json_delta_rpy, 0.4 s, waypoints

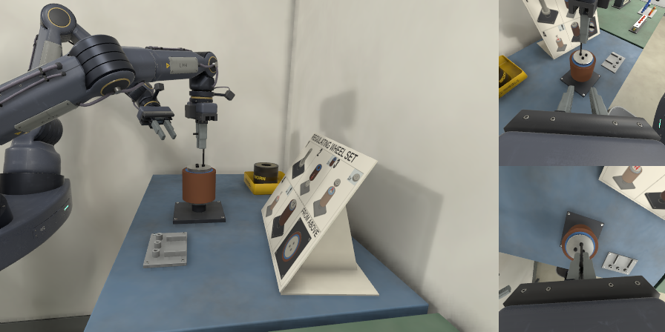R 551 74 218, 0 0 -100, 38 -92 0, 4. L 445 222 223, 45 -65 -61, -82 -57 0, 30. Base. Camera 520 -819 363, 19 96 -23, 98 -19 4

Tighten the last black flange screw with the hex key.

{"right": {"position": {"x": -0.1, "y": 1.7, "z": -4.9}, "rotation": {"roll": 0.2, "pitch": 0.0, "yaw": -16.7}, "grip": 0.00}, "left": {"position": {"x": 0.0, "y": -0.2, "z": 0.0}, "rotation": {"roll": 0.1, "pitch": 0.1, "yaw": 0.1}}}
